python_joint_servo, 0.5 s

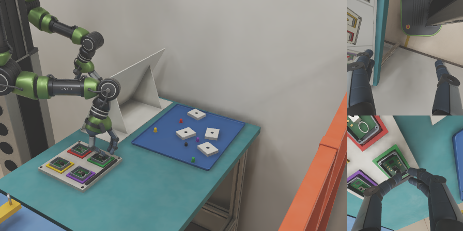R joints -19 -11 99 -20 -113 -31, 354 -162 915, 15 5 -99, 66 74 14, 12, tips 0 -15 145, 12 14 146, -12 14 146. L joints -4 -49 124 0 -108 -1, 100 220 945, 12 -1 -99, -99 9 -12, 126, tips 0 75 145, 12 -74 147, -12 -74 147. Torso joints 832. Base. Camera 872 -1138 1695, -23 83 -50, 96 27 1
right.servo_j([-0.332, -0.197, 1.721, -0.344, -1.977, -0.541])
right.gripper.move(0.012)
right.move_thumb(0.000, -0.015, 0.145)
right.move_index(0.012, 0.014, 0.146)
right.move_middle(-0.012, 0.014, 0.146)
left.servo_j([-0.076, -0.858, 2.168, -0.006, -1.885, -0.012])
left.gripper.move(0.126)
left.move_thumb(0.000, 0.075, 0.145)
left.move_index(0.012, -0.074, 0.147)
left.move_middle(-0.012, -0.074, 0.147)
torso.move(0.832)
base.move(0.000, 0.000, 0.000)

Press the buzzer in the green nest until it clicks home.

right.servo_j([-0.325, -0.199, 1.675, -0.338, -1.928, -0.538])
right.gripper.move(0.013)
right.move_thumb(0.000, -0.015, 0.146)
right.move_middle(-0.012, 0.014, 0.147)
left.servo_j([-0.075, -0.856, 2.168, -0.006, -1.888, -0.013])
